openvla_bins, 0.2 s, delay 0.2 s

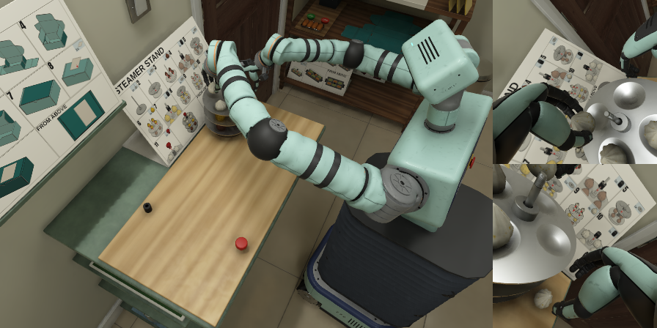R 3 -269 1229, -2 60 80, -84 -44 31, 50, tips 13 8 105, 20 71 105, 5 71 106. L -103 -242 1109, 0 59 80, 54 68 -50, 27, tips 13 -20 104, 20 -59 105, 5 -59 105. Base. Camera 1795, 1 -59 -81

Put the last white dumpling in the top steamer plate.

128 131 132 129 127 127 157 128 128 128 128 128 128 128 128 128 127 127 132 128 128 128 39 128 128 128 128 128 128 128 128 128 128 128 128
